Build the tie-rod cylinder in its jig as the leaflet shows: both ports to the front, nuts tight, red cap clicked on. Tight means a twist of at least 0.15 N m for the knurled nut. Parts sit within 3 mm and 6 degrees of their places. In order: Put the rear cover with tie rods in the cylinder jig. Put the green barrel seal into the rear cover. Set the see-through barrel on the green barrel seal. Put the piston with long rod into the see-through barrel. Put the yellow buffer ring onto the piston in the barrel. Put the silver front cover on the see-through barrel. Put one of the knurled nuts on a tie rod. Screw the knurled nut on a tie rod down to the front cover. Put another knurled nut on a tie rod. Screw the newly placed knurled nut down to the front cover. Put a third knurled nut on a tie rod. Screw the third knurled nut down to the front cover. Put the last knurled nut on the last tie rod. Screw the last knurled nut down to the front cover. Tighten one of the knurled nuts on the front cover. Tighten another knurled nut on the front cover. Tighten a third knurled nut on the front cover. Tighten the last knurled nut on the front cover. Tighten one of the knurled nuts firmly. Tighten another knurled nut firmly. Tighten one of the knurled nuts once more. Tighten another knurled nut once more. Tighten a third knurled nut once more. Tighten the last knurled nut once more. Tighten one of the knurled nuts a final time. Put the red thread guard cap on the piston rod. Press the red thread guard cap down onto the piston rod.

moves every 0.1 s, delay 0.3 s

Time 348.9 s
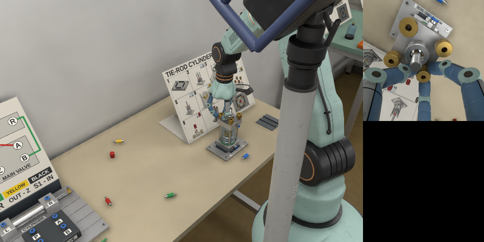C537 R533694506500600500430500429019t500482645i516507645m486510645e561573448

Rt500497501i502502501m496501501
Rt500497501i502502501
Ri502502501m497500501
R500500500500498500500
R500499500500487500500m499500501
R500497500500476500500t500499500
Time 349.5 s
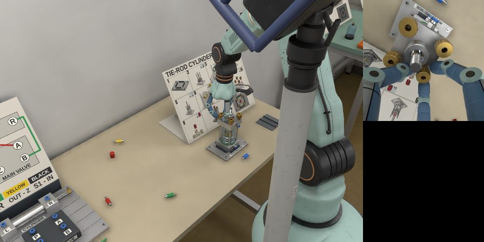C537 R533694506500600500430500429025t500479646i518510646m482511646e561573448

R500497500500472500500
R500499500500474500500t500507500i494497500m506497500
R500500500500484500500t500502500i498498499m503498499
Rt500508497i491493495m511494495
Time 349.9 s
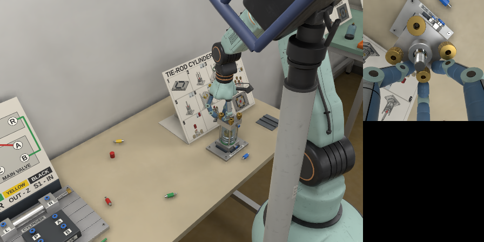C537 R533694506500600500449500414027t500478646i519511646m481511647e561573447

Rt500514493i482489490m518489489
Rt500515493i482489490m518489490
Rt500511496i486492493m514492493
hold
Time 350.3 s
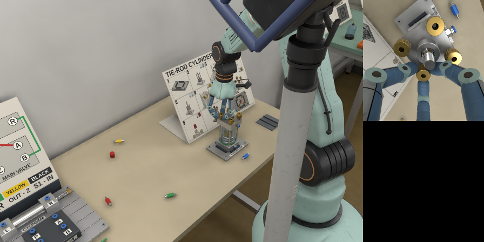C537 R533694505500600499466499406015t500484645i514508645m487507645e561573447

Rt500511495i485492492m514492492
Rt500511494i485492491
R500501500i484491491m515491491
R500502500500502500500t500512494
R500503500500508500500i484491490m516491490
R501503500500515500500t500513493i482490489m517490489
R501503500500519500500t500515492i480490487m518488488
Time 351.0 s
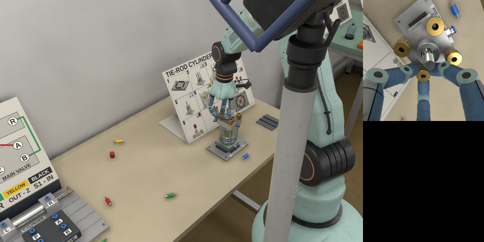C537 R533694505500600500465500406013t500485645i513507645m488507645e561573447

R500503500500519500500i479490487m519488487
R500502500500519500500
R500502500500518500500
R500502500500512500500
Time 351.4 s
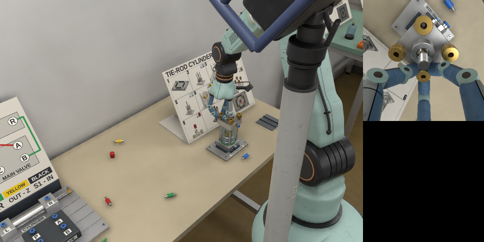C537 R533694506500600500444500417013t500485645i513507645m488508645e561573447

hold
hold
Rm518487488
hold
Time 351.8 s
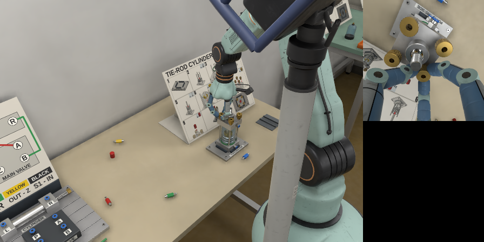C537 R533694506500600500430500428013t500485645i513507645m488508645e561573447

hold
hold
Rt500511495i485493492m513491492
Rt500503499i495498498m504497498
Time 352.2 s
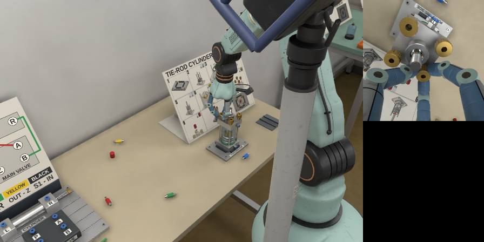C537 R533694506500600500430500428014t500485646i513507645m488507645e561573447

Rt500499500i501501500m499501500
Rt500497500i503502500m497502500
Rt500497500
hold
Rm498501500
Rt500498500i502501501m497501501
hold
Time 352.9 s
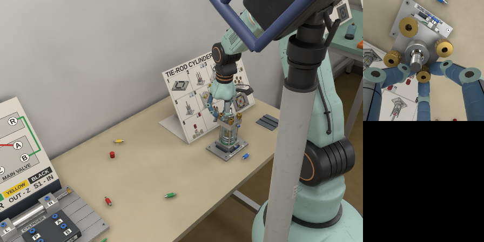C537 R533694506500600500430500428020t500481646i516509645m485509645e561573448

Rt500498501i502502501m497501501
hold
hold
Rt500499500
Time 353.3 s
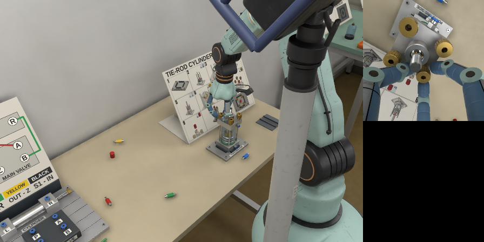C537 R533694506500600500430500429025t500479646i518510646m482510646e561573448

hold
hold
R500500500500498500500i501500500
R500499500500488500500
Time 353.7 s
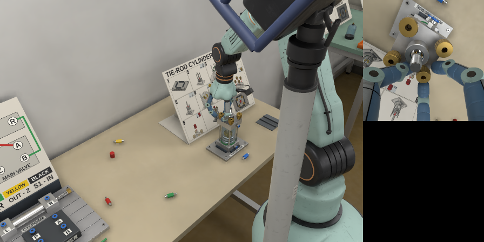C537 R533694506500600500430500429027t500478647i518511646m481511646e561573448

R500498500500477500500
R500498500500473500500
R500499500500474499500t500506500i496498500m504498500
R500499500500483499500t500512500i491494500m509495500
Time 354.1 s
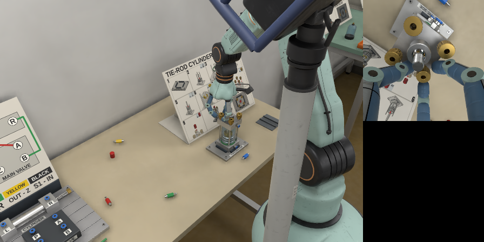C537 R533694506500600500444500417027t500478646i519511646m481511646e561573447

R501500501t500503500i499498500m502499500
Rt500505497i493495496m508495496
Rt500510493i486491491m514492491
hold
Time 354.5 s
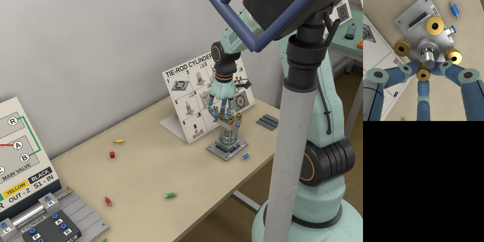C537 R533693506500600500467500406017t500484647i514509647m486508647e561573447

hold
Rm512492493
hold
R500500500i486493492m513491492
R500502500500501500500
R500502500500508500500t500510495i485492491
R500502500500515500500t500512494i483492490m516490490
R500502500500519501500t500514493i481491488m518489488
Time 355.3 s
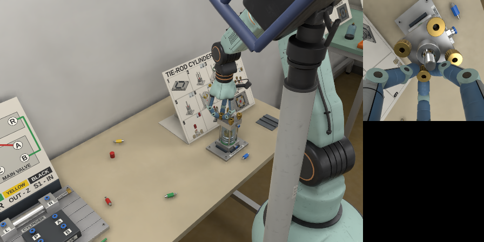C537 R533694506500600500466500406014t500485645i513507645m487508645e561573448

R500502500500519501500i480491488m518488488
R500502500500520500500
R500502500500519500500m517488489
R500501500500512500500
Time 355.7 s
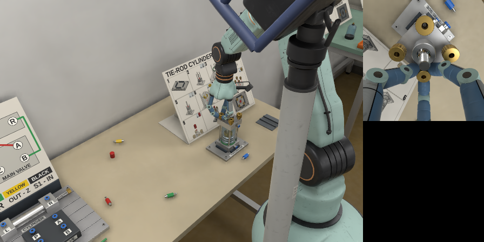C537 R533694506500600500444500417014t500485645i513507645m488508645e561573448

hold
Ri479493488m515486489
hold
R500501500500501500500
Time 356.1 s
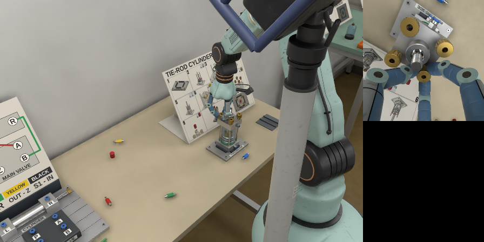C537 R533694506500600500430500428013t500485645i514506645m489509645e561573447

hold
hold
Rt500510495i484494492m512490492
Rt500504499i494498498m504496498
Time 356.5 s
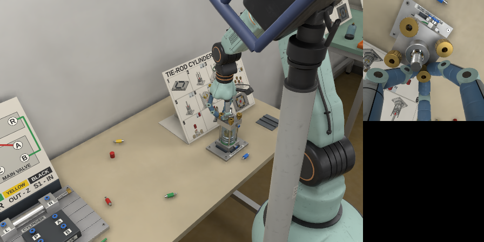C537 R533694506500600500430500429015t500485646i514506645m488509645e561573447

Rt500499500i501501500m499500500
Rt500497500i502502500m497501500
hold
Ri501501500
hold
Rt500499500
Rt500498501i501501501m498501501
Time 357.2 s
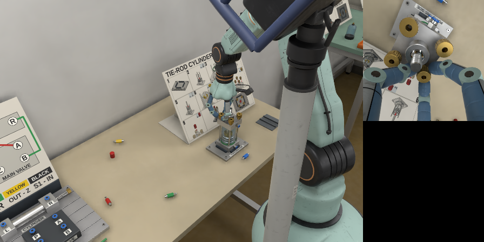C537 R533694506500600500430500429020t500482645i516508645m485510645e561573448

Rt500497501i502502501m497501501
Rm496501502
hold
Ri501501501
Rt500499500
Ri501501500
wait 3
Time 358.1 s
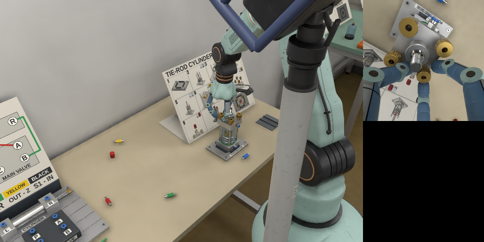C537 R533694506500600500430500429027t500478646i519511646m481511647e561573448

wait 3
R500499500500488500500
R500498500500476500500
R500498500500471500500
R500499499500473500500t500505500i495497500m505497500
R500500500500483500500t500504500i498498500m503498499
